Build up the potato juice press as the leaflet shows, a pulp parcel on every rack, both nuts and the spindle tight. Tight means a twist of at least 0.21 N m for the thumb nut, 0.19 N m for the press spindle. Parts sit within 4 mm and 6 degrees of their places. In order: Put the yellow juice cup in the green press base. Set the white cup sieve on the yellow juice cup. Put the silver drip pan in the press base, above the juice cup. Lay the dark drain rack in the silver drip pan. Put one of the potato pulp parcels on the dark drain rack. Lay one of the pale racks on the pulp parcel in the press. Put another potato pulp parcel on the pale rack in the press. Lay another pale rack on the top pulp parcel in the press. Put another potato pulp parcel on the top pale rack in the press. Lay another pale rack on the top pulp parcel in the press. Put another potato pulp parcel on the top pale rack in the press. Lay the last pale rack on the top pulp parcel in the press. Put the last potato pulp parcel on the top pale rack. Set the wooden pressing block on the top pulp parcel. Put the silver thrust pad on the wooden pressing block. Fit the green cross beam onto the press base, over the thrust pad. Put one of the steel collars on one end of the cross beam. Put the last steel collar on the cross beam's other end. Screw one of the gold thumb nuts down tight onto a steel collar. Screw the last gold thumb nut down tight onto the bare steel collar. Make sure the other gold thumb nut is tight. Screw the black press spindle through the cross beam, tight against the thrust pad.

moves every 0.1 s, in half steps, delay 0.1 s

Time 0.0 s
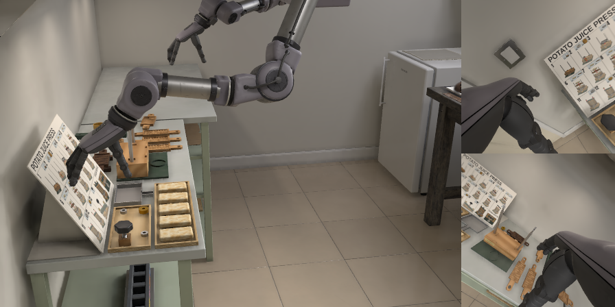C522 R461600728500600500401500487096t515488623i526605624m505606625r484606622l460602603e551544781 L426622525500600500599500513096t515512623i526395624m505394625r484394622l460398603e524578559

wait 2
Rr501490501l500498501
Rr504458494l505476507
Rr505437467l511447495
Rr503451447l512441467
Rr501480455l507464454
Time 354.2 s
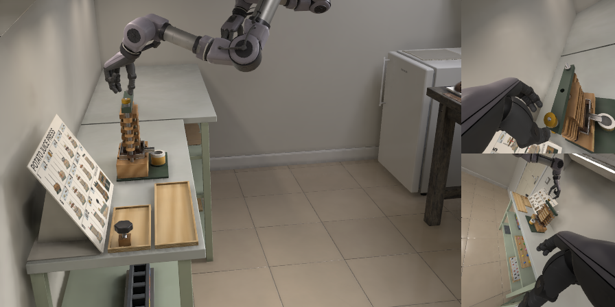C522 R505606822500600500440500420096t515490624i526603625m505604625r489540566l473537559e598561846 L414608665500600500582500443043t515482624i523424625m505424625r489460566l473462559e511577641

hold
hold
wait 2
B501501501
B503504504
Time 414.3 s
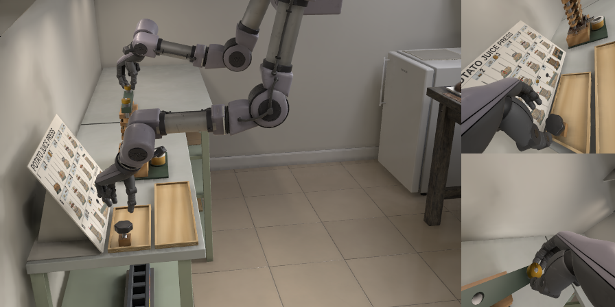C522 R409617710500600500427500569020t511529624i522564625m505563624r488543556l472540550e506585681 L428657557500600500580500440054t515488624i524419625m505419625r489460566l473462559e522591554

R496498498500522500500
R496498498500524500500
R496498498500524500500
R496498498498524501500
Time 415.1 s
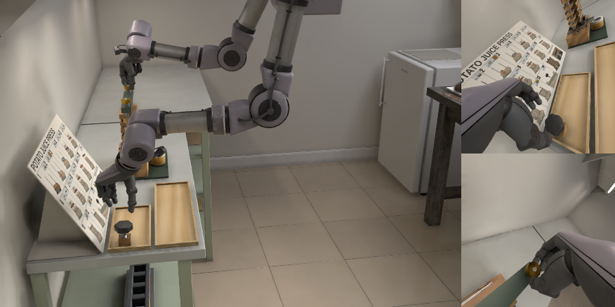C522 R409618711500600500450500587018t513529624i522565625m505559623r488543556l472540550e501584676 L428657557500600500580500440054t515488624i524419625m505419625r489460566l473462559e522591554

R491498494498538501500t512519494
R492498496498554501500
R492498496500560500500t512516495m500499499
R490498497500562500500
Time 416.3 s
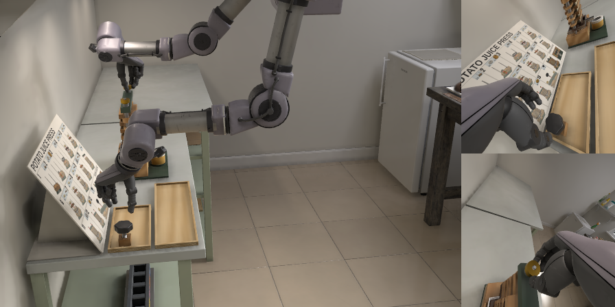C522 R410618709500600500542500591017t514530624i522566625m505558622r488543556l472540550e479570670 L428657556500600500580500440054t515488624i524419625m505419625r489460566l473462559e522591553

Rt511517494
R497498502500500500500t511517495i498488496
Rm500500499
Rt511516495i498487496
hold
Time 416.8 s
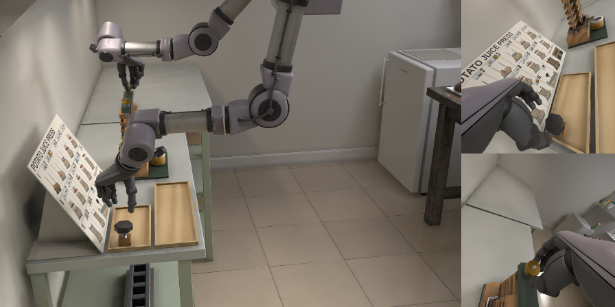C522 R410618709500600499541500591017t514530624i522566625m505558623r488543556l472540550e479571670 L428657556500600500580500440054t515488624i524419625m505419625r489460566l473462559e522591554

Rt510513496i498489497m500499500
R489496506501500502500t504505499i499495499
R486494508501496502500t500499500i500501500m500500501
Rm500501500
R491496504500496500500t501500500i500501500
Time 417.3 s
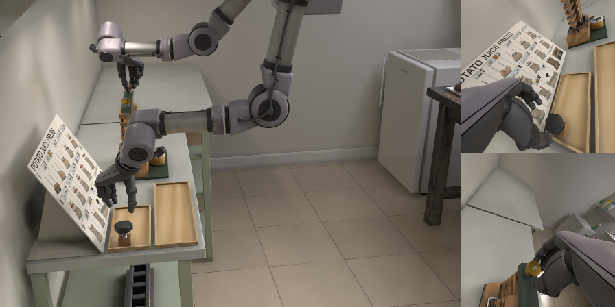C522 R410618709500600500540500592020t512529624i522567625m505560623r488543556l472540550e479570670 L428657556500600500580500440054t515488624i524419625m505419625r489460566l473462559e522591553

R494498505500472500500i500501500m500500499
R495498504500438500500t501499500i500502500m500501499
R497498502501416502500t501497500i500504500m500502499
R496498501500408503500t501498499i500503500m500502499
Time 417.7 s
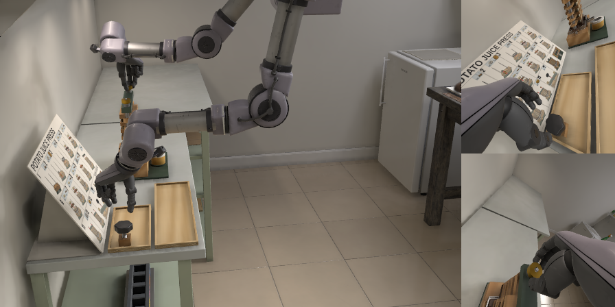C522 R409618710501600500520500598025t513526624i522569625m505563623r488543556l472540550e484574670 L428657557500600500580500440054t515488624i524419625m505419625r489460566l473462559e522591553

R496500501500410500500t500498499i500501500m500501499
R500502500500410500500t502501500i500499500m500505502r500497508l501498506
R500502500500408500500t501503501i500495500r500497510l501497509
R500500500498412501500
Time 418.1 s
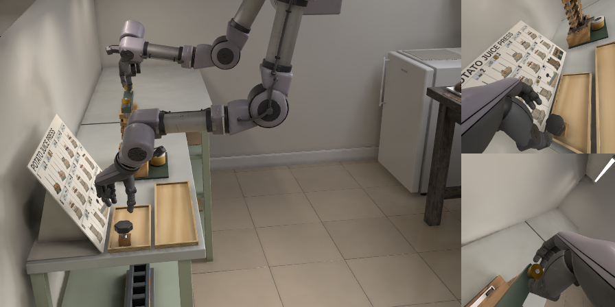C522 R408618710501600500456500590030t514524623i523571625m505567623r488542558l472539552e498583674 L427657557500600500580500440054t515488624i524419625m505419625r489460566l473462559e522591553

R501498502500440503500t500504501i500495500
R501500502500474503500t500502499i500499499
Rt500515496i500494498m500494498r500500498l500501499
Rt501525491i499489496m500489496r500500497l500500497
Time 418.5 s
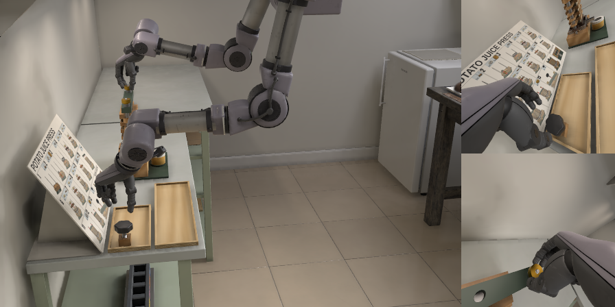C522 R408617710499600500422499563027t516526625i522566625m505570625r489540566l473537559e506585681 L427657556500600500580500440054t515488624i524419625m505419625r489460566l473462559e522591553

Rt502530488i499487496m500487495r500500497
Rt502528489m500490497r500500497l500500498
R499498506t502528489i499487496r500500497l500500498
Rr500500497l500500498
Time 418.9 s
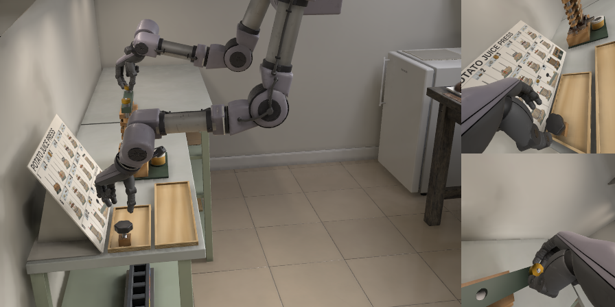C522 R408618709499600500422500563020t516530624i522564624m505565623r489540562l473537556e507586681 L427657556500600500580500440054t515488624i524419625m505419625r489460566l473462559e522591553

Rm500490496r500501497l500500498
Rt502527489r500501497l500501498
R499498506502502499500t501526490i499488496m500491496l500501498
R499498506502520499500
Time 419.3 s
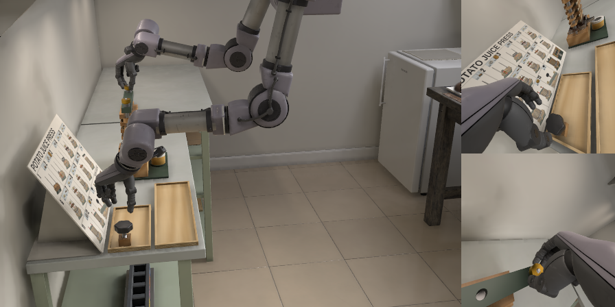C522 R408618709499600499422500563020t516529624i522564624m505565624r488541558l473538554e507586681 L427657556500600500580500440054t515488624i524419625m505419625r489460566l473462559e522591553

R499498506499544498500t501525491m500491497r500501499l500501498
R499498506499560498500
R500500507502564499500
R502500506502564499500t506525491i499491497r500501499l500501499
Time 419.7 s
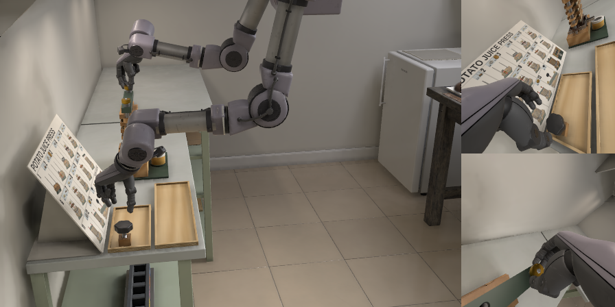C522 R408618709499600499440501580020t512529624i522563624m505566624r488542557l472539551e502584677 L427657556500600500580500440054t515488624i524419625m505419625r489460566l473462559e522591554

R505498506502566499500t509524491
R508498507502564499500t510523492i499493498
R508500507502566496500i500494498
R504500502500496500500
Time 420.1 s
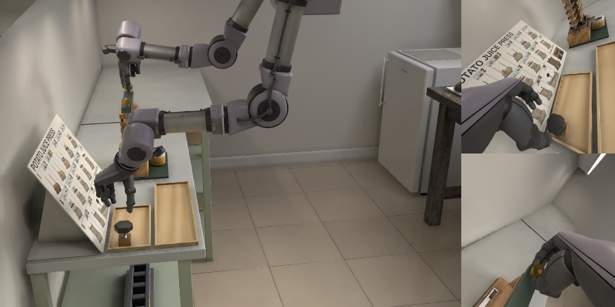C522 R407617709498600499479501598020t510530623i522561624m505568625r488543556l472540551e493581672 L427657556500600500580500440054t515488624i524419625m505419625r489460566l473462559e522591554

R506502501t508523492i499492498m500484494
R508502501t503520493
Rt499519494m500484494
hold
